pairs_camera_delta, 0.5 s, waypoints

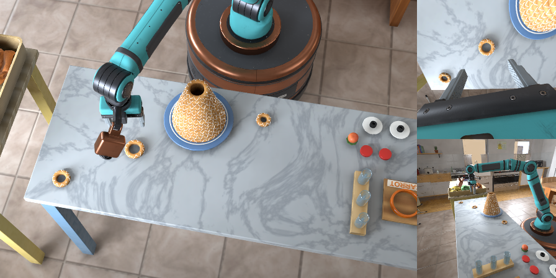R -240 -48 1613, 1 43 90, 100 -3 0, 83. Camera 1620, -1 -43 -90

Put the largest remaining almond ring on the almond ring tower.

position x=+0 y=+55 z=+113 rotation rx=+0.0 ry=-0.9 rz=-1.3 grip=+3
